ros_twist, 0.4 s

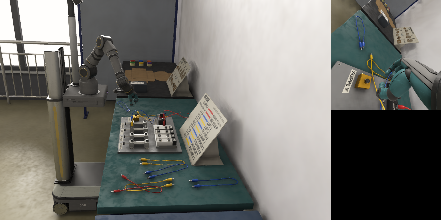R 389 -206 128, 19 -7 -98, 49 87 3, 13, tips 14 21 91, 14 57 92, 5 36 62. Base. Camera 387 -1957 832, 11 92 -39, 99 -10 6

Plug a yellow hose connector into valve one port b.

twist: {linear: {x: 0.036, y: 0.082, z: -0.045}, angular: {x: 0.32, y: 0.46, z: -0.45}}
gripper: {position: 0.013}
thumb: {thumb_x: 0.000, thumb_y: 0.000, thumb_z: 0.000}
index: {index_x: 0.000, index_y: 0.000, index_z: 0.000}
middle: {middle_x: 0.000, middle_y: 0.000, middle_z: 0.000}
cmd_vel: {linear: {x: 0.000, y: 0.000}, angular: {z: 0.000}}
